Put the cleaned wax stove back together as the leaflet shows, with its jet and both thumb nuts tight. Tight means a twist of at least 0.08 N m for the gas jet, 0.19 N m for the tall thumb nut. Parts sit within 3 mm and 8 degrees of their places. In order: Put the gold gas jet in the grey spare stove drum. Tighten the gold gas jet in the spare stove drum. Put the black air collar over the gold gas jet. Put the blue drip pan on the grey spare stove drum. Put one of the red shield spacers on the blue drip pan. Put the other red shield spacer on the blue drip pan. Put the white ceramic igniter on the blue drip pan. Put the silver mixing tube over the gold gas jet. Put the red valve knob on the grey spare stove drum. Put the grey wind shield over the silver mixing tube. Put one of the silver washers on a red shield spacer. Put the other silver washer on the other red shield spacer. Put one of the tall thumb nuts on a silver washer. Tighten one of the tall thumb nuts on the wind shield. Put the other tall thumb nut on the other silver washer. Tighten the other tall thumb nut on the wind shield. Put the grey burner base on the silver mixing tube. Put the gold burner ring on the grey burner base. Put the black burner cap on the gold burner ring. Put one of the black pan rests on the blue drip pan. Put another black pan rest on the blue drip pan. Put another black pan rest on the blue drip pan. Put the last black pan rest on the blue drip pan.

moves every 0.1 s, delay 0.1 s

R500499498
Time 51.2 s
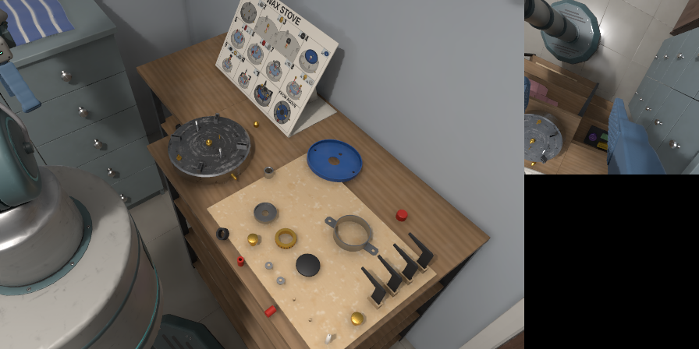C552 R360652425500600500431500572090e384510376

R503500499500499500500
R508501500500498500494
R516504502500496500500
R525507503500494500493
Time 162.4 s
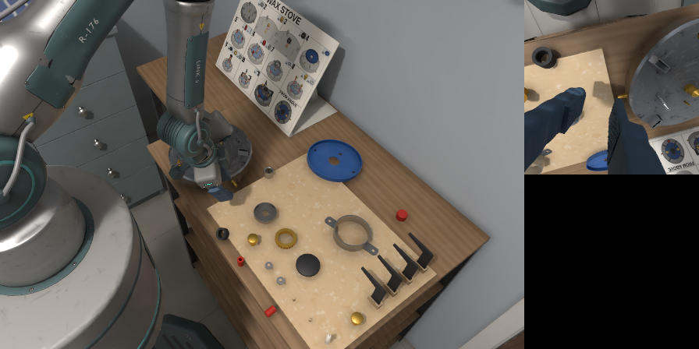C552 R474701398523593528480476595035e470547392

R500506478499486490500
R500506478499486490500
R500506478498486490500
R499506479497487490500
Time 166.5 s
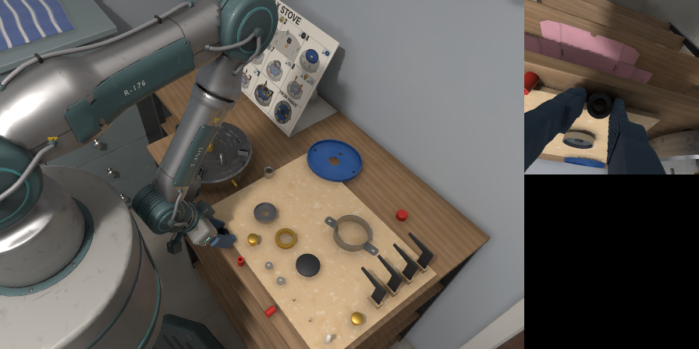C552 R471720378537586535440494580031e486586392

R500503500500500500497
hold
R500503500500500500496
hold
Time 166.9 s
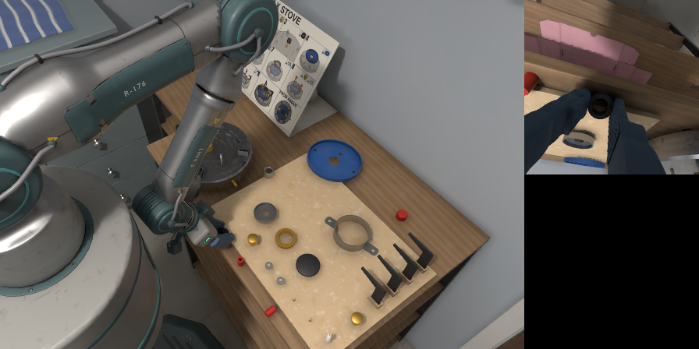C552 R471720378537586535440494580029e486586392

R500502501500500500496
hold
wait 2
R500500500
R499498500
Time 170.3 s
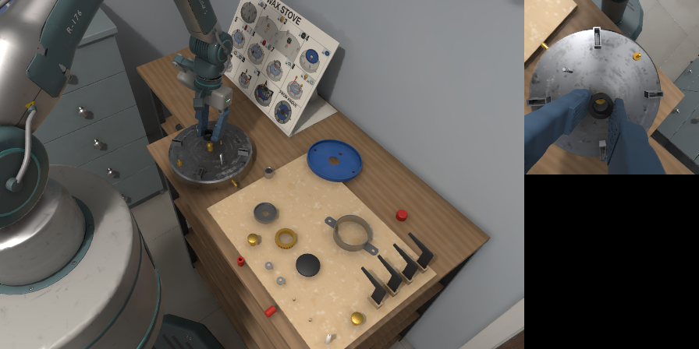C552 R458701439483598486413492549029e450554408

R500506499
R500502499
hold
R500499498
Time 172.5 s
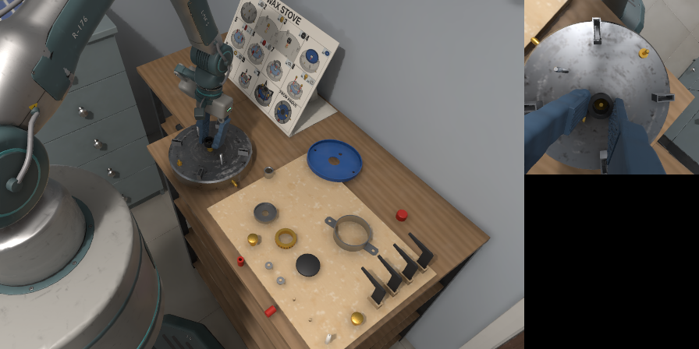C552 R458707439484598488413492549029e451557410

R500504499
R500503499
R500503498
R500503498
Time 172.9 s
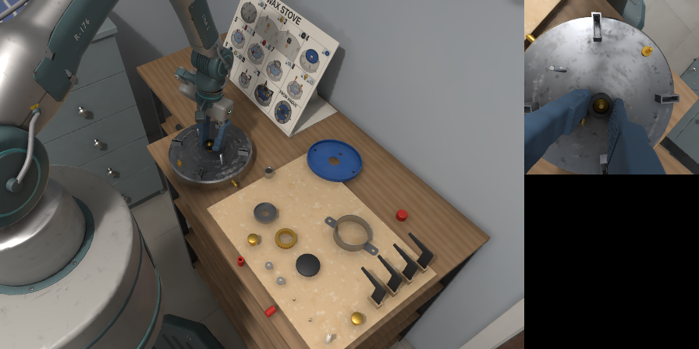C552 R458709439484598488413492549029e451559410

R500503499
R499502499
hold
R500499498
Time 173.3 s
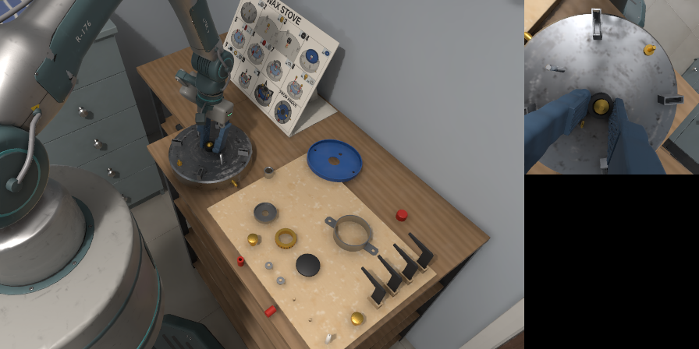C552 R457711439484598488413492549029e451560411

hold
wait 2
R500499499
R500499499500500500514
R500499499500500500505
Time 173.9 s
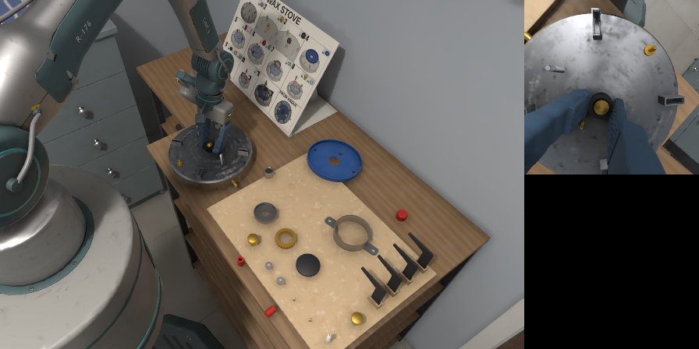C552 R458711439484598488413492549029e451561411

hold
hold
hold
hold
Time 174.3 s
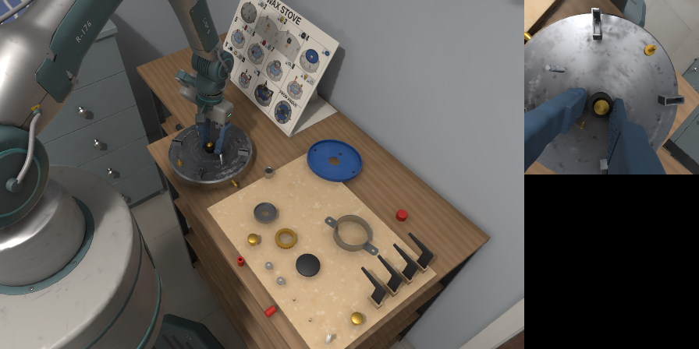C552 R458711439484598488413492549034e451561411

R499498499
R499494500
R499489500
R499484499
R500480498
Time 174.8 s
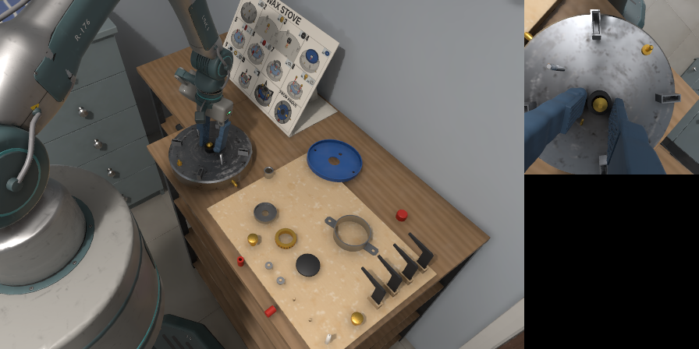C552 R457708439484598488413492549034e451557410

R500478499
R500480498
R500485498
R500490499
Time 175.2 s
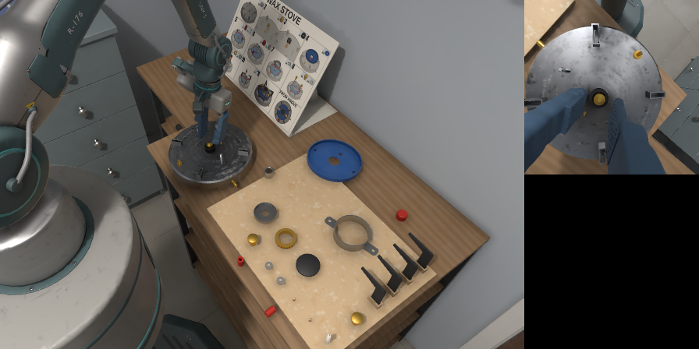C552 R457700439484598488413492549034e450551407

R500494499
hold
hold
hold
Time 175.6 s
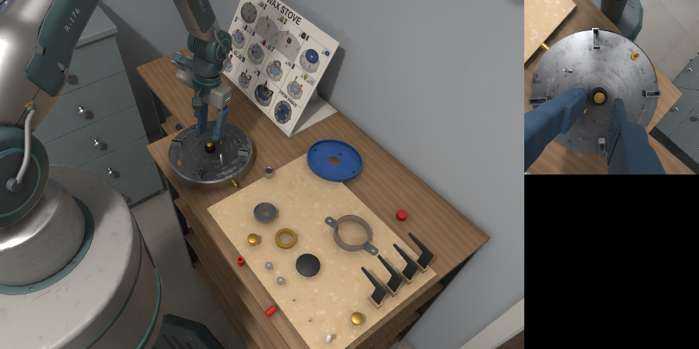C552 R457698439484598488413492549034e449550407

R502499498500498500475
R506498497501495499500
R512498496502492499500
R516498495502489500500
R520498493502485500500
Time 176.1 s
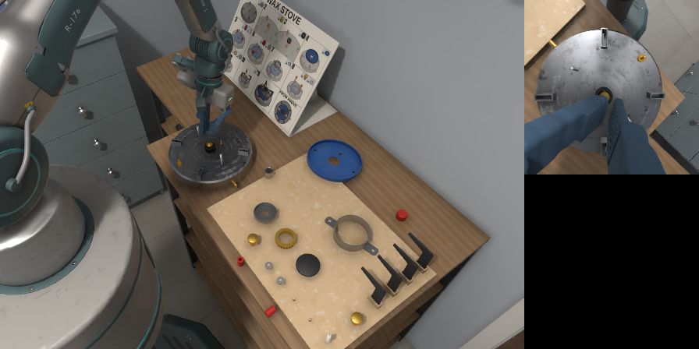C552 R461698438486598488409492541007e452550406

R523498492503483499500
R524497493503483498500
R524497493503482498500
R525498493503482499500
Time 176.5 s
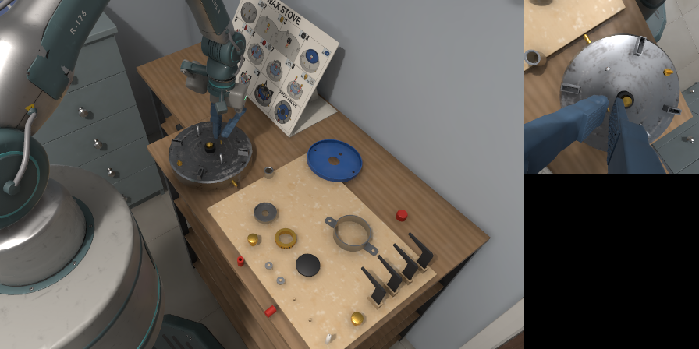C552 R471697436490599489402492517007e456549403

R526498493503482499500
R526498493503482499500
R525497493503483499500
R524497493503483499500
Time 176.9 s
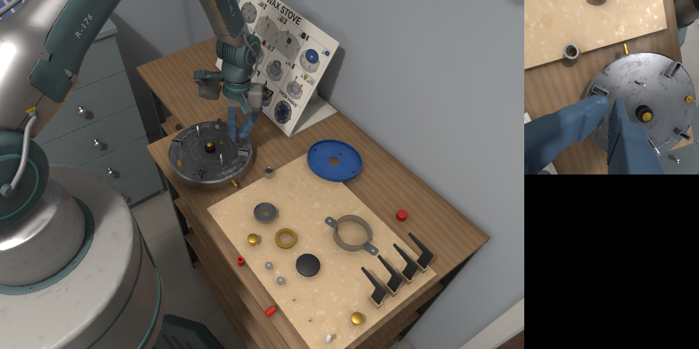C552 R482697433494599491401493489007e462549400

R524497493503482498500
R524497494503482498500
R524497493503483499500
R524497493503483499500
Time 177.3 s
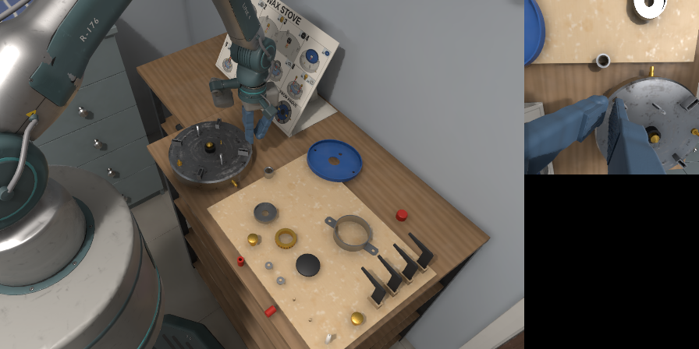C552 R493696431497600495407495463007e467549396

R524498493503482499500
R524498494503482499500
R525499494502483499500
R525500494502483499500
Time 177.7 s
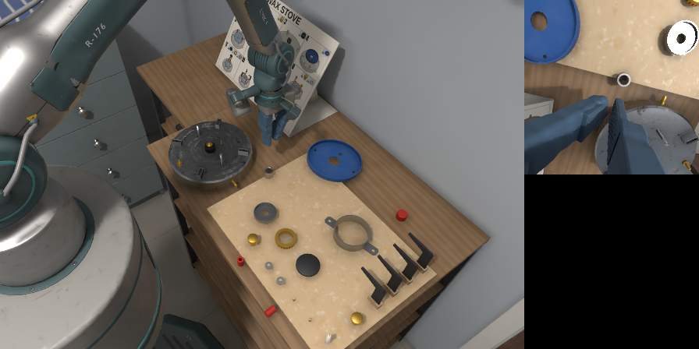C552 R503696429499600499420498440007e472550392

R523502493502482500500
R523503493501482501500
R523504493500482501500
R523504494500483501500
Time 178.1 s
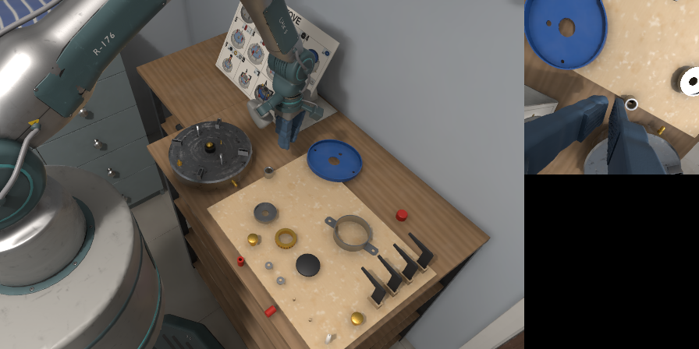C552 R514697426498600500439499421007e478554389

R523504494500483501500
R524504495500482501500
R524505494500482501500
R524505493500482501500
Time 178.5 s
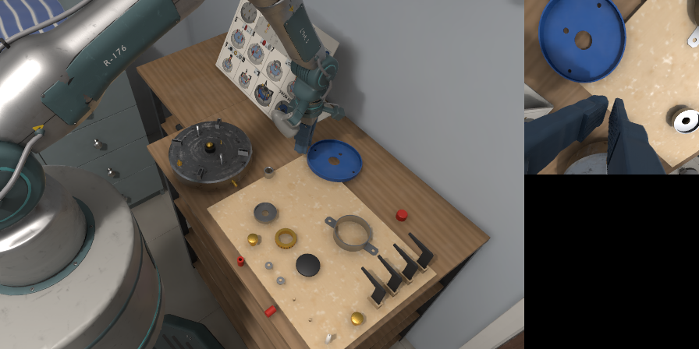C552 R524700424496600499463498407007e484560386

R524504493500482501500
R524504493500482501500
R523505493500483501500
R523504494500483501500
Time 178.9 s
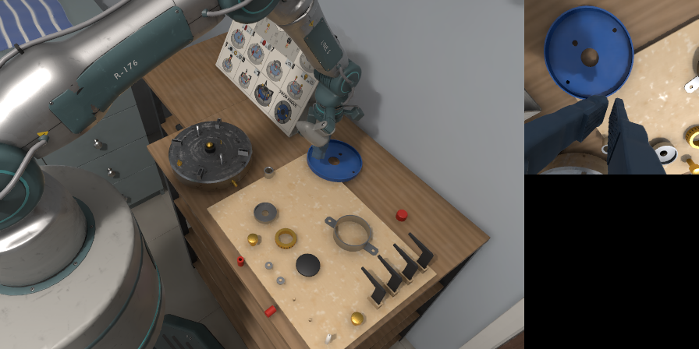C552 R535702421494600498489497401007e489568383

R523504494501482501500
R523504494501482501500
R523504494500482501500
R523504494500483500500
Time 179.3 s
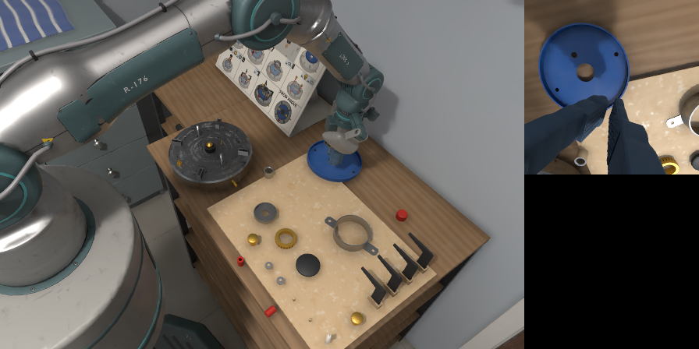C552 R546705419492600496516498401007e494577380

R521506494500484500500
R516507496500487501500
R512510497500490500500
R506512497500494500500
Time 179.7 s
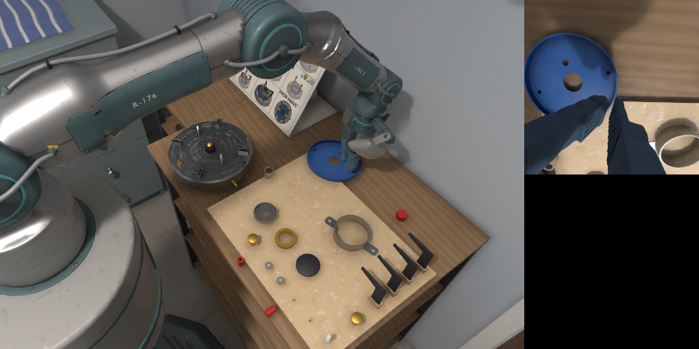C552 R555708417491599494538498407007e496587378

R501513497
R499512499
R498510500
R497507500
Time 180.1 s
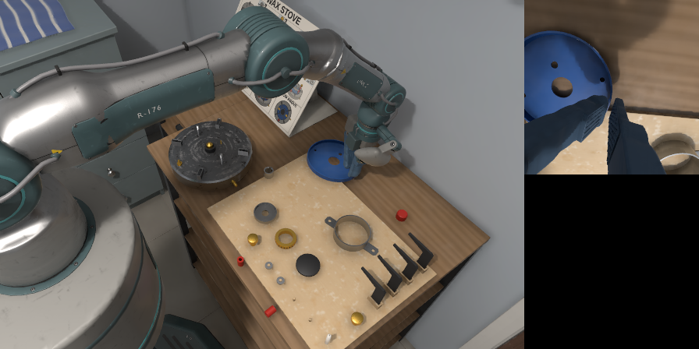C552 R556714416491599494541498409007e497594378

R498504499
hold
hold
hold
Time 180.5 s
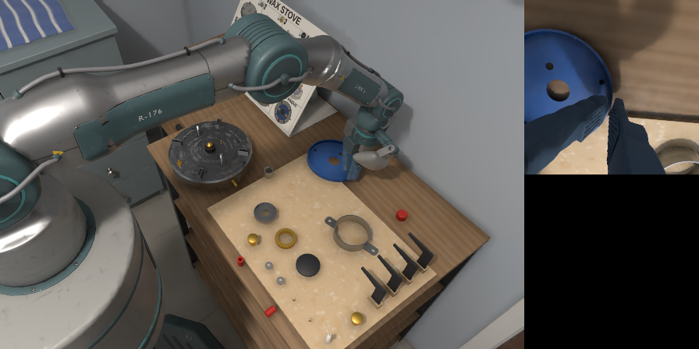C552 R556716416491599494541498409007e497595378

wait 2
R497498500
hold
R497498500
hold
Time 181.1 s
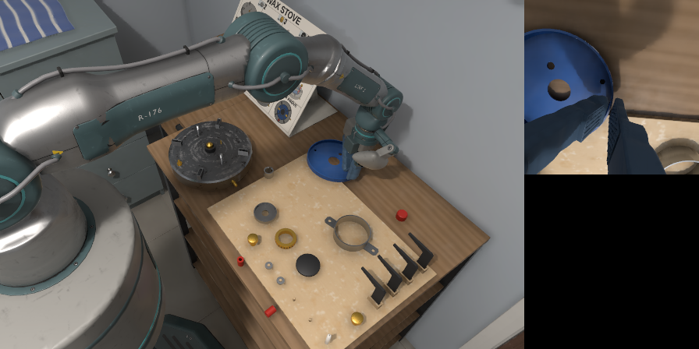C552 R555716416491599494541498409007e496594378

hold
R498500499500499500500
R498502499
R497504499
R498506499501500499500
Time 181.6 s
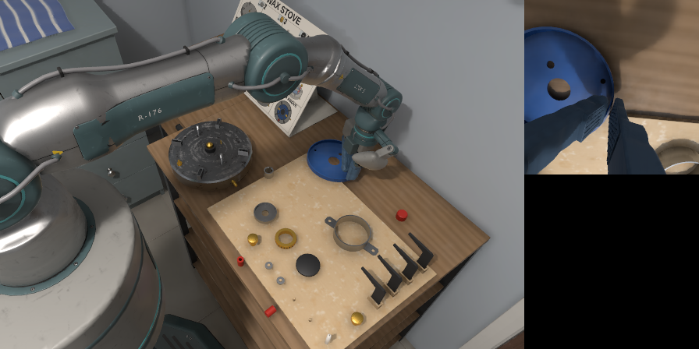C552 R555717416491599494542498409007e496595378

R498507499
R498508498
R498507498
R498505499
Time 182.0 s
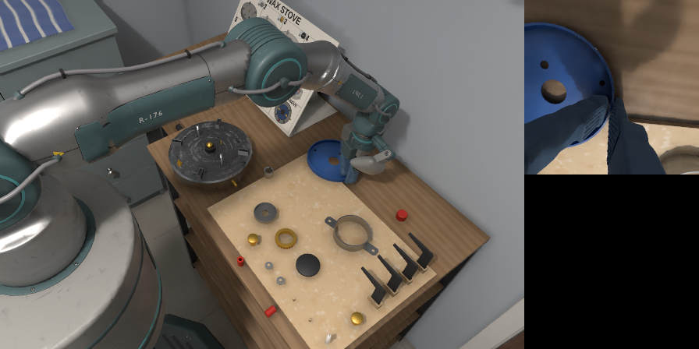C552 R555721416492600495542499409007e497598378

R498503500
R498501500
hold
hold
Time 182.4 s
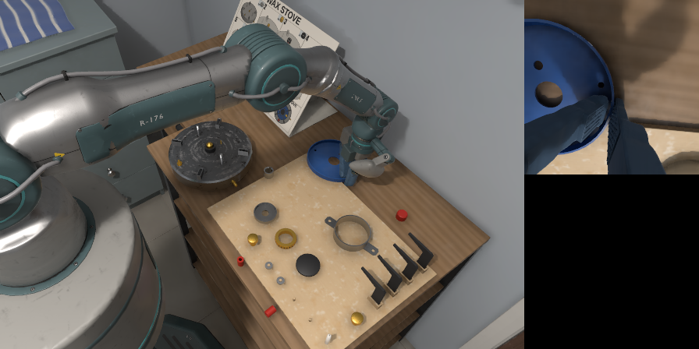C552 R555722416492600495542499409007e496599378

R498500499
R498501499500500500493
hold
hold
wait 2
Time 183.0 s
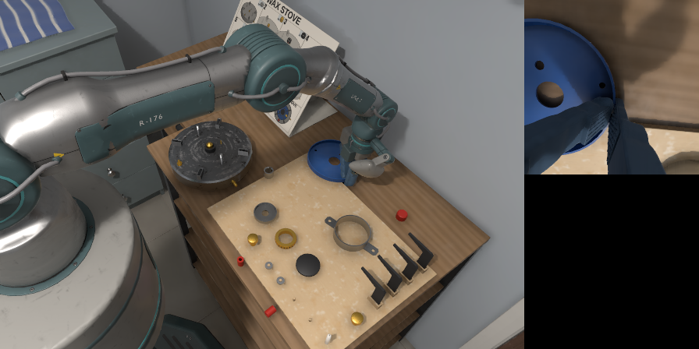C552 R555722416492600495542498409001e496599378

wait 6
R498499499
R498497499
R498495499
R498491499
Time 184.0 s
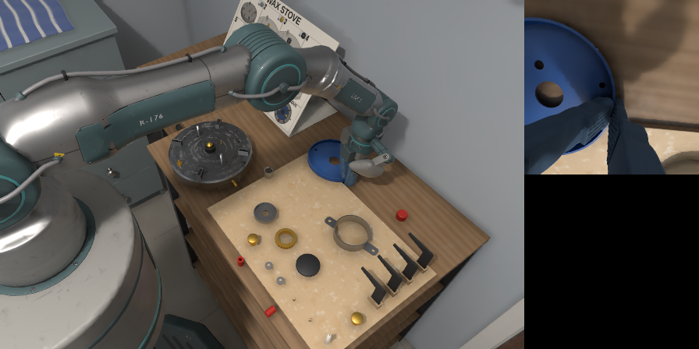C552 R554722416492600494542498409001e496598378

R498487500
R497485500
R497484500
R497485500
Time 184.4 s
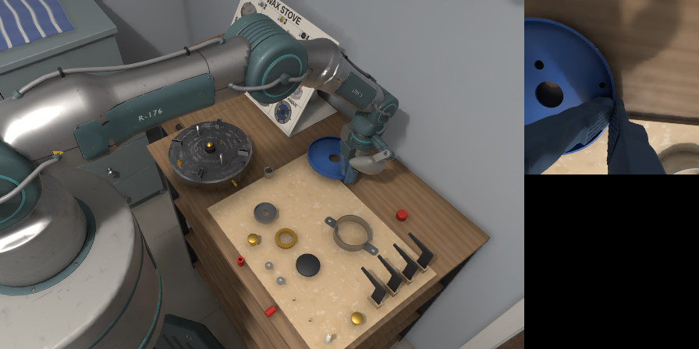C552 R554717416492600495542498409001e496592378

R497487500
R497491500
R498493500
hold
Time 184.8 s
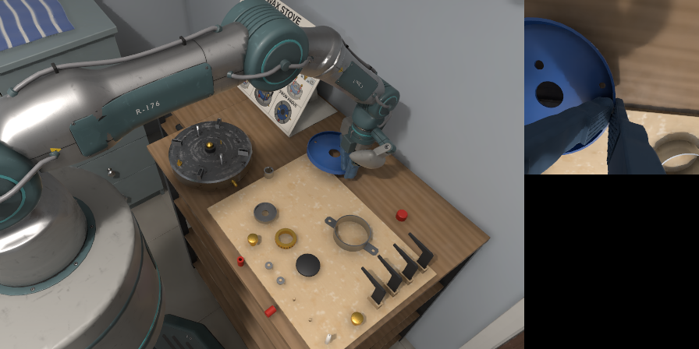C552 R553713416492600495542498409001e496589379

hold
hold
R496497499
R492495499
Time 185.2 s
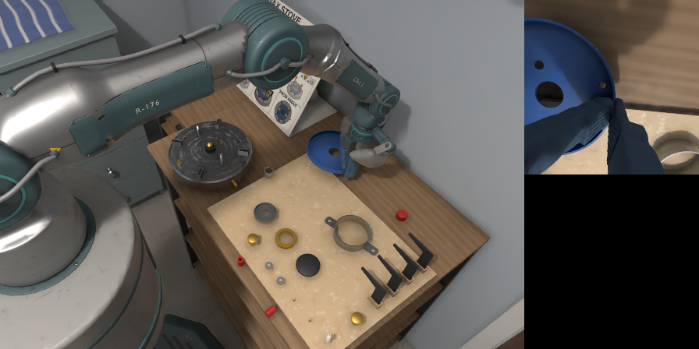C552 R553713416492600494542498409001e496588379

R488492500501502499500
R484491500501503499500
R478489499501503499500
R473487499501504499500
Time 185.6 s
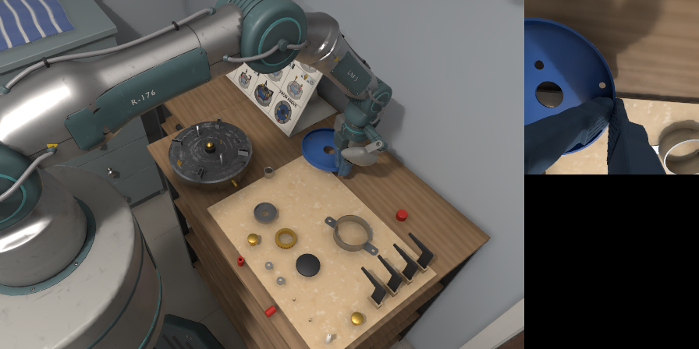C552 R547710416494600496538499408001e494578380

R469485500502505498500
R466484500502505498500
R464484498501505498500
R463484498501505499500
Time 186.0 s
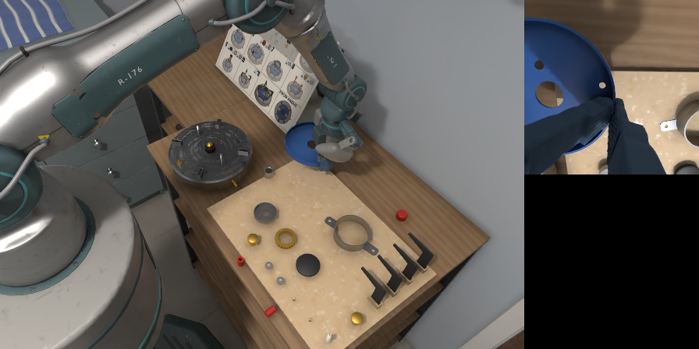C552 R533704415497600499531499405001e489563382

R463487499501505499500
R461489500501505499500
R459491500501504499500
R458492500501504500500
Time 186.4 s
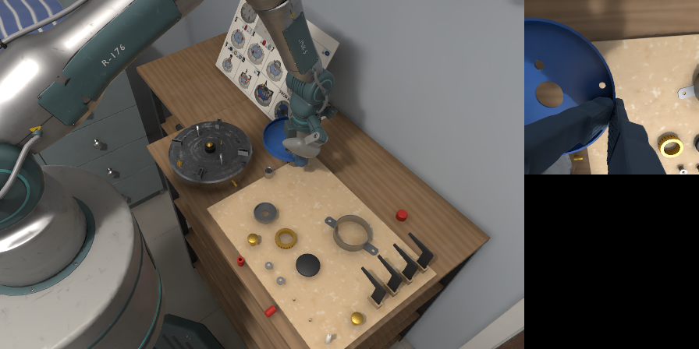C552 R516700415500600500524500403001e481552384

R457495500500503500500
R456497501500503500500
R456498503500503501500
R457499503500503501500
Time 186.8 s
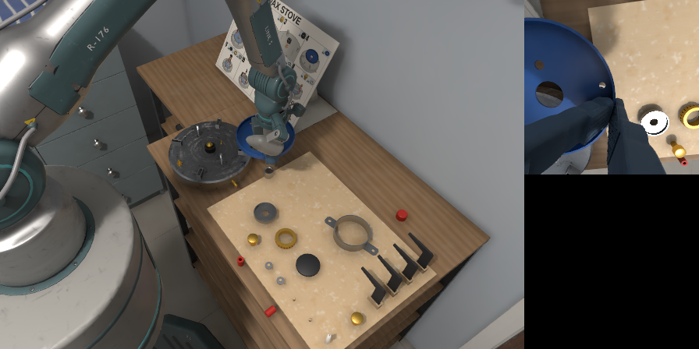C552 R498699416500600500519500402001e473546389

R457500502
R457500501501502501500
R459500501501503501500
R462500501
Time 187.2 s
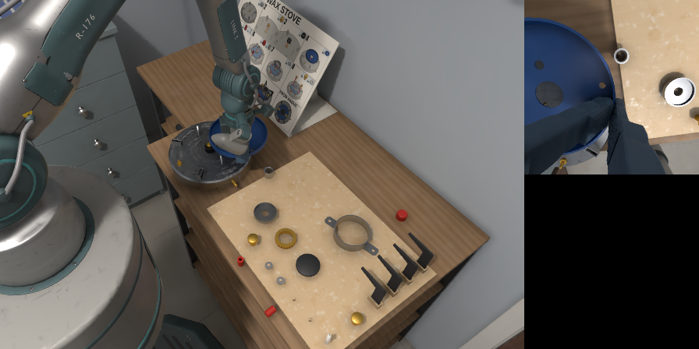C552 R480699417500600500515500401001e464543395

R467500501500502500500
R471500500
R477501500
R483502500
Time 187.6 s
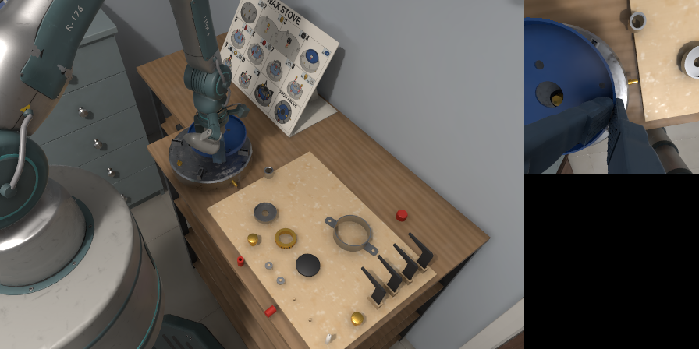C552 R467700417500600500513500401001e456543399

R489502500
R492501499
R495500499
R496499499
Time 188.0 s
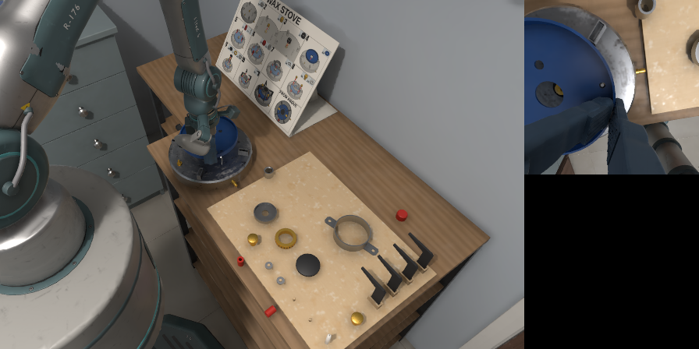C552 R463702418500600500513500401001e454544401

hold
hold
hold
hold
hold
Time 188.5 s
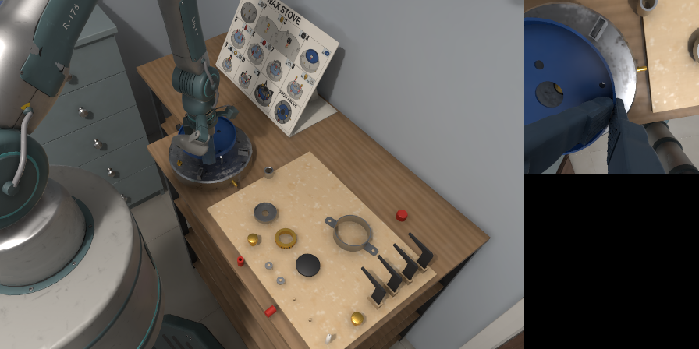C552 R463702418500600500513500401001e454544401

R502499499
hold
hold
hold
hold
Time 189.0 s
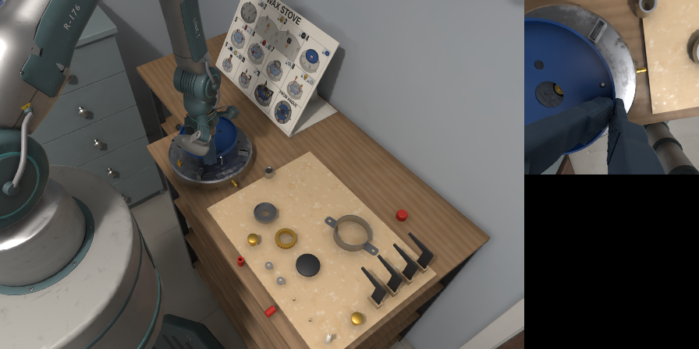C552 R463702418500600500513500401001e454544401

R500499499
R500500499
R500501499501501500500
R500501499
R499501498
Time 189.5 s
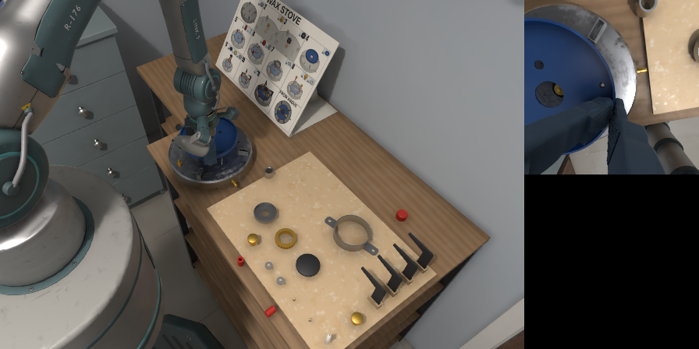C552 R463703418500600501512501401001e454545401

R500502498500500500500
R500502498
R500502499
R499503498
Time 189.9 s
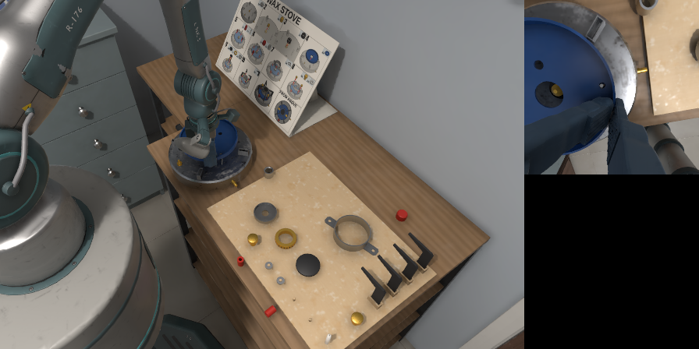C552 R463704418500600500513500401001e455546402

R500502499
R500501499
R500500499
hold
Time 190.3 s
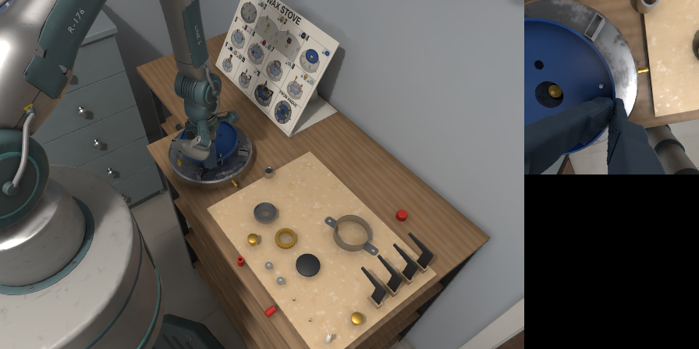C552 R463705418500600500512500401001e455547403

R500499499
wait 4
R500499499
R500501500
R500502500
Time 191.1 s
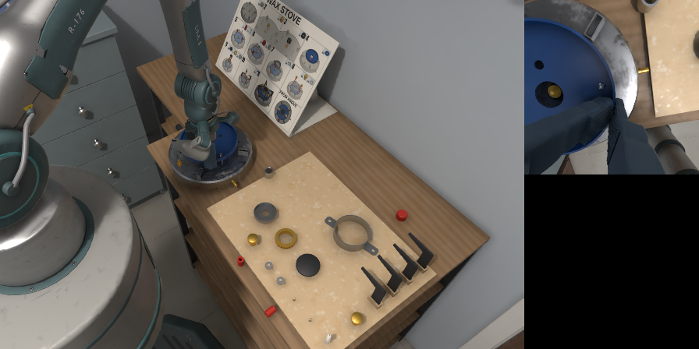C552 R463706418500600500512500401001e455548403

R500503500
R500504499
R500506499
R500506499500500500500
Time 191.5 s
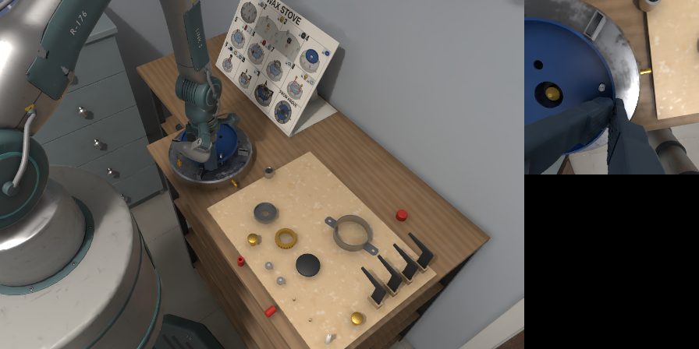C552 R463708418500600500513500401001e456550404

R500505499
R500504500
R500503500
R500501500
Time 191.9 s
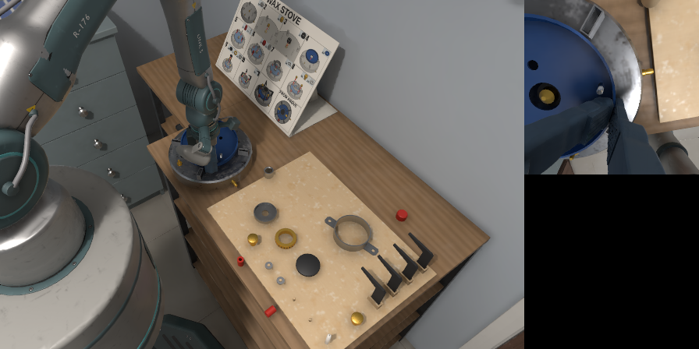C552 R463711418500600500513500401001e456552405

hold
hold
R500499499
R500500499
hold
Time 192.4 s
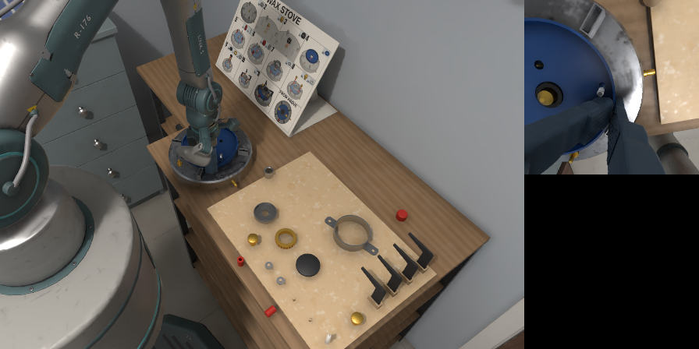C552 R463711418500600500513500401001e456553405

hold
hold
R500500499500500500514
hold
R500500499500500500504
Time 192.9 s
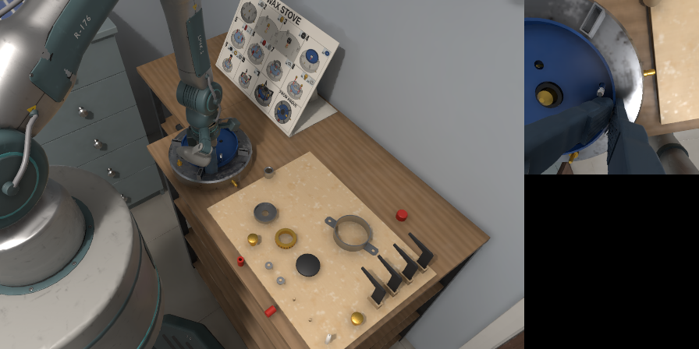C552 R463711418500600500513500401020e456553405

hold
R500501499
hold
hold
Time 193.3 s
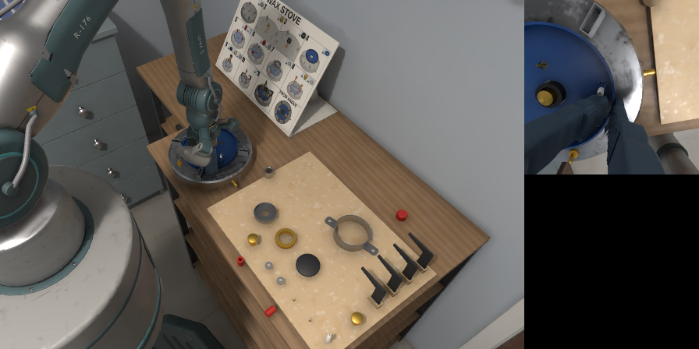C552 R463711418500600500513500401007e456553405

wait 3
R500500499
R500498499
R500495498
R500490498
R499485498
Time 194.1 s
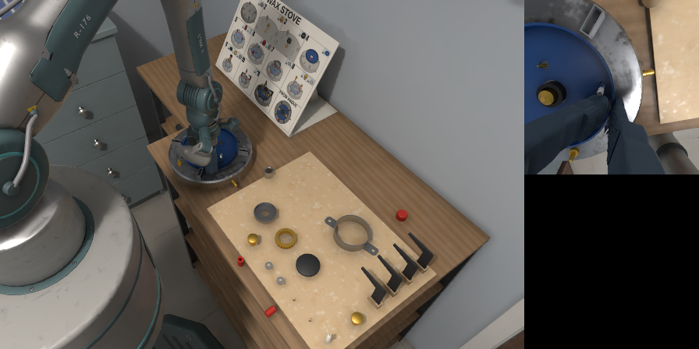C552 R463710418500600500513500401007e456551404

R499482498
R500482497500502500500
R501483495500505500514
R502486493500509500500
